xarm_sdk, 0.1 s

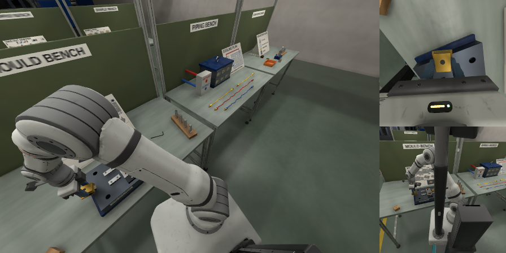R 380 437 107, 0 1 -100, 100 1 0, 40. Base. Head -29 47. Camera -6 112 714, 60 -33 -73, -48 -88 0
arm.set_servo_cartesian([379.9, 436.6, 107.5, 179.9, -0.5, 90.6])
arm.set_gripper_position(306)
base.move(0.0, 0.0, 0.0)
head.move(-28.7, 46.9)

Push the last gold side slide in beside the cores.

arm.set_servo_cartesian([389.3, 409.3, 109.1, 179.8, -0.3, 104.1])
arm.set_gripper_position(0)
head.move(-28.6, 47.0)
